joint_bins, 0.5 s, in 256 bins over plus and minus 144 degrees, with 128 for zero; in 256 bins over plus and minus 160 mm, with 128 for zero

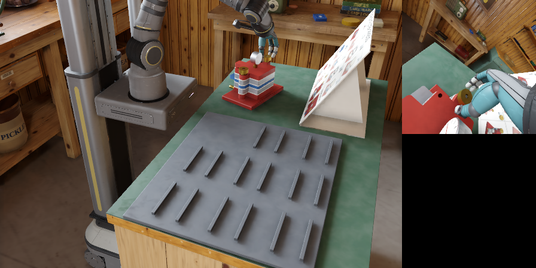R joints -64 13 -58 106 53 60 -89, 438 176 123, 0 0 -100, 31 95 0, 45, tips 12 11 104, 17 67 105, 3 68 105. Torso joints 489. Base. Camera 728 -1112 657, -32 77 -55, 92 38 -1

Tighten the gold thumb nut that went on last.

126 124 127 123 121 131 136 140 128 128 128 128 128 128 128 128 128 128 128 128 128
